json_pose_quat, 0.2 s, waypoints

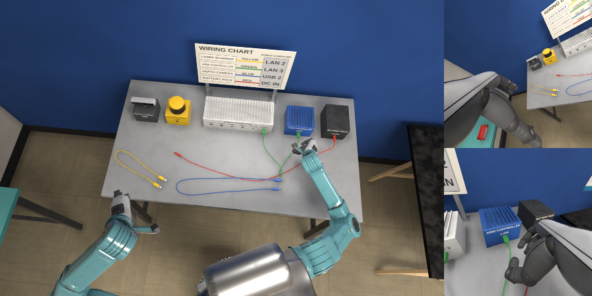R 486 -499 111, 49 20 -85, 24 -97 -9, 13, tips 18 27 106, 18 67 108, 7 43 74. L 391 227 488, 0 0 -100, -100 0 0, 96, tips 15 12 123, 21 -106 124, 4 -106 125. Base. Camera 103 67 1434, 36 -17 -92, -41 -91 1
{"right": {"position": [0.486, -0.499, 0.111], "rotation": [0.075, -0.956, -0.105, -0.263], "gripper": 0.013, "thumb": [0.018, 0.027, 0.106], "index": [0.018, 0.067, 0.108], "middle": [0.007, 0.043, 0.074]}, "left": {"position": [0.391, 0.227, 0.488], "rotation": [0.001, 0.707, -0.707, -0.001], "gripper": 0.096, "thumb": [0.015, 0.012, 0.123], "index": [0.021, -0.106, 0.124], "middle": [0.004, -0.106, 0.125]}, "base": [0.000, 0.000, 0.000]}

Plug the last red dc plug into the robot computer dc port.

{"right": {"position": [0.499, -0.435, 0.109], "rotation": [0.079, -0.947, -0.162, -0.267], "index": [0.018, 0.066, 0.108]}}
